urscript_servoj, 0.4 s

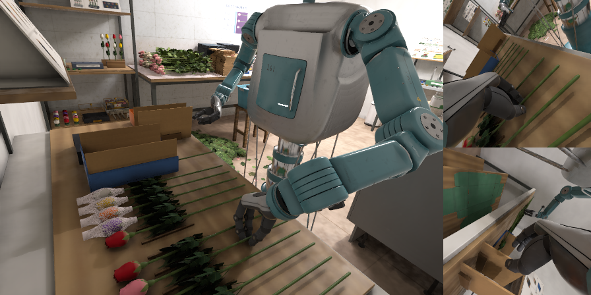R joints -43 49 -8 129 9 8 -68, 318 -225 889, 97 0 -26, -1 100 -4, 29, tips 15 24 124, 21 68 125, 4 69 125. L joints 37 44 -29 70 87 -78 -93, 485 331 828, 14 0 -99, 1 100 0, 2, tips 15 -38 124, 21 -56 125, 4 -55 126. Torso joints 338. Base. Camera 767 604 1219, -51 -74 -43, -84 54 7
servoj([-0.7475, 0.8501, -0.1409, 2.2513, 0.1490, 0.1400, -1.1816]) # right
rq_move(177) # right
set_thumb([0.015, 0.024, 0.124]) # right
set_index([0.021, 0.068, 0.125]) # right
set_middle([0.004, 0.069, 0.125]) # right
servoj([0.6452, 0.7649, -0.5014, 1.2272, 1.5235, -1.3685, -1.6155]) # left
rq_move(249) # left
set_thumb([0.015, -0.038, 0.124]) # left
set_index([0.021, -0.056, 0.125]) # left
set_middle([0.004, -0.055, 0.126]) # left
set_torso([0.338])
set_base([0.000, 0.000, 0.0000])

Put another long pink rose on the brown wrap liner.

servoj([-0.7493, 0.8495, -0.1400, 2.2522, 0.1485, 0.1404, -1.1823]) # right
rq_move(178) # right
servoj([0.6058, 0.8007, -0.4738, 1.3164, 1.5287, -1.3363, -1.5971]) # left
rq_move(255) # left
set_thumb([0.016, -0.048, 0.121]) # left
set_index([0.021, -0.049, 0.124]) # left
set_middle([0.005, -0.050, 0.124]) # left
